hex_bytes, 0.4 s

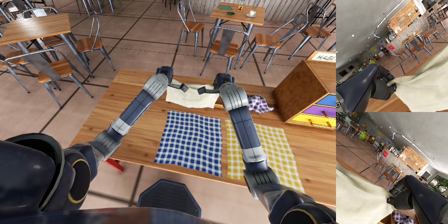R 239 442 467, 9 89 45, 18 -46 87, 0, tips 15 41 125, 22 52 126, 4 49 126, -13 46 122, -28 49 110. L 7 444 515, 9 89 44, -18 45 -87, 0, tips 18 -45 122, 21 -59 126, 4 -53 124, -12 -51 122, -27 -53 110. Base. Head 12 54. Camera 661, 0 82 58, 100 0 0

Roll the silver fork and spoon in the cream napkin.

7F28017FB804805802FF68008008008008008008008008008008008008008008008097FF7FF800800800FFF800800800800800800800800800800800800800800800A114B0800800800
